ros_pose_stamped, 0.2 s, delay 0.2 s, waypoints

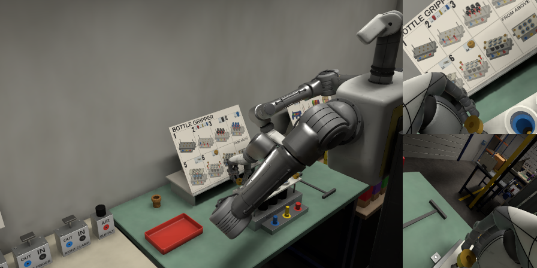R 487 -135 179, 0 0 -100, -96 -27 0, 22, tips 15 31 134, 26 69 135, 6 68 135, -11 46 60. L 490 123 178, 0 0 -100, -100 -6 0, 21, tips 15 -30 135, 26 -68 136, 7 -68 136, -11 -46 60. Base. Camera -432 1122 1016, 69 -59 -42, -66 -75 -1
right_pose: {position: {x: 0.4869, y: -0.1346, z: 0.1785}, orientation: {x: 0.797, y: -0.604, z: 0.000, w: 0.002}}
right_gripper: {position: 0.0218}
right_thumb: {thumb_x: 0.0153, thumb_y: 0.0305, thumb_z: 0.1338}
right_index: {index_x: 0.0258, index_y: 0.0689, index_z: 0.1351}
right_middle: {middle_x: 0.0062, middle_y: 0.0683, middle_z: 0.1352}
right_ring: {ring_x: -0.0112, ring_y: 0.0464, ring_z: 0.0604}
left_pose: {position: {x: 0.4899, y: 0.1225, z: 0.1782}, orientation: {x: 0.728, y: -0.686, z: 0.003, w: 0.000}}
left_gripper: {position: 0.0212}
left_thumb: {thumb_x: 0.0151, thumb_y: -0.0301, thumb_z: 0.1347}
left_index: {index_x: 0.0264, index_y: -0.0675, index_z: 0.1358}
left_middle: {middle_x: 0.0070, middle_y: -0.0676, middle_z: 0.1355}
left_ring: {ring_x: -0.0110, ring_y: -0.0464, ring_z: 0.0604}
base: {forward: 0.0000, left: 0.0000, turn_left: 0.000}

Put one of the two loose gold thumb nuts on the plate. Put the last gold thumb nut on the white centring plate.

right_pose: {position: {x: 0.4879, y: -0.1337, z: 0.1675}, orientation: {x: 0.792, y: -0.610, z: 0.001, w: 0.002}}
right_gripper: {position: 0.0076}
right_thumb: {thumb_x: 0.0163, thumb_y: 0.0455, thumb_z: 0.1298}
right_index: {index_x: 0.0245, index_y: 0.0613, index_z: 0.1330}
right_middle: {middle_x: 0.0066, middle_y: 0.0608, middle_z: 0.1321}
right_ring: {ring_x: -0.0111, ring_y: 0.0456, ring_z: 0.0611}
left_pose: {position: {x: 0.4898, y: 0.1230, z: 0.1679}, orientation: {x: 0.726, y: -0.688, z: 0.000, w: -0.001}}
left_gripper: {position: 0.0065}
left_thumb: {thumb_x: 0.0172, thumb_y: -0.0501, thumb_z: 0.1295}
left_index: {index_x: 0.0242, index_y: -0.0565, index_z: 0.1322}
left_middle: {middle_x: 0.0066, middle_y: -0.0597, middle_z: 0.1325}
left_ring: {ring_x: -0.0110, ring_y: -0.0456, ring_z: 0.0611}
base: {forward: -0.0002, left: 0.0001, turn_left: 0.000}
